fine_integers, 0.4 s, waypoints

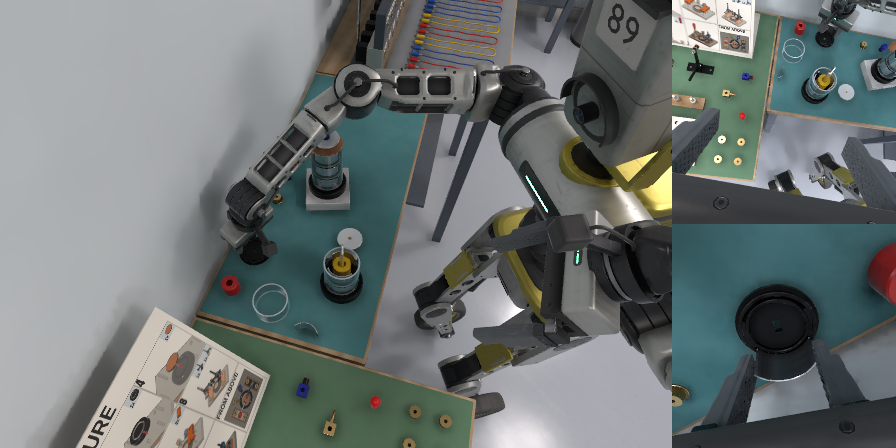R 610 -199 41, 15 -19 -97, 78 62 0, 50. L 291 170 426, 50 -32 -80, -54 -84 0, 110. Base. Camera 511 325 867, -11 -53 -84, -98 21 -1
60957,-19948,4064,12695,26263,-1600,5018,29132,16981,42589,27137,-7942,8921,11000,0,0,0

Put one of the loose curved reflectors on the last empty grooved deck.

60936,-20045,3464,12696,26260,-1601,3974,29137,16973,42591,27166,-7920,8904,11000,-10,-5,-1
